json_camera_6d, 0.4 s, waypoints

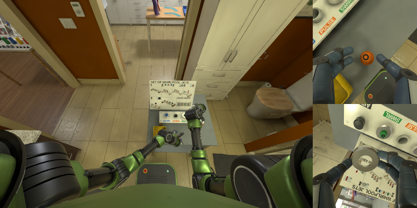R 301 39 891, 9 2 100, -89 45 7, 48, tips 0 -33 144, 12 33 146, -12 32 146. L 179 268 929, 36 3 93, 58 77 -25, 46, tips 0 32 146, 12 -31 146, -12 -31 146. Base. Camera 1005, 0 -54 -84
{"right": {"position": [0.301, 0.039, 0.891], "rotation": [0.450, 0.891, -0.056, -0.889, 0.453, 0.068], "gripper": 0.048, "thumb": [0.000, -0.033, 0.144], "index": [0.012, 0.033, 0.146], "middle": [-0.012, 0.032, 0.146]}, "left": {"position": [0.179, 0.268, 0.929], "rotation": [0.726, -0.635, -0.264, 0.585, 0.772, -0.248], "gripper": 0.046, "thumb": [0.000, 0.032, 0.146], "index": [0.012, -0.031, 0.146], "middle": [-0.012, -0.031, 0.146]}, "base": [0.000, 0.000, 0.000]}

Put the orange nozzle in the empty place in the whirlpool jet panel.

{"right": {"position": [0.302, 0.039, 0.892], "rotation": [0.450, 0.891, -0.056, -0.889, 0.453, 0.068], "gripper": 0.033, "thumb": [0.000, -0.003, 0.134], "index": [0.012, 0.007, 0.139], "middle": [-0.012, 0.006, 0.138]}, "left": {"position": [0.178, 0.282, 0.952], "rotation": [0.733, -0.628, -0.261, 0.577, 0.777, -0.251], "gripper": 0.022, "thumb": [0.000, 0.019, 0.146], "index": [0.012, -0.020, 0.147], "middle": [-0.012, -0.019, 0.146]}, "base": [0.000, 0.000, 0.000]}
